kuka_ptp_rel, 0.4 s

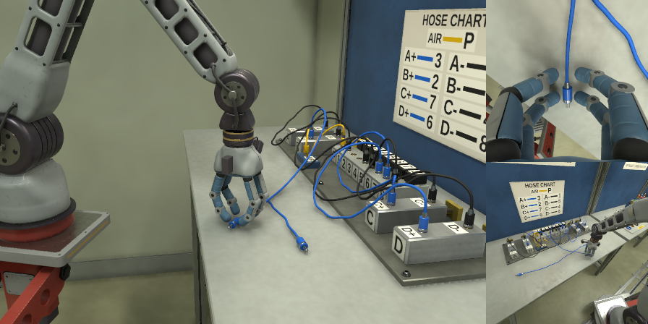R joints 88 21 120 1 38 19, 328 -458 21, 1 -1 -100, -31 -95 1, 20, tips 19 -18 146, 18 18 146, -18 17 146, -18 -18 146. Torso joints 330. Base. Camera -469 -620 402, 93 18 -32, 19 -98 0

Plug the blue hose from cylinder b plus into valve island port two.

PTP_REL {A1 0.01, A2 0.43, A3 0.09, A4 0.02, A5 -0.51, A6 -0.04}
GRIP(19.7)
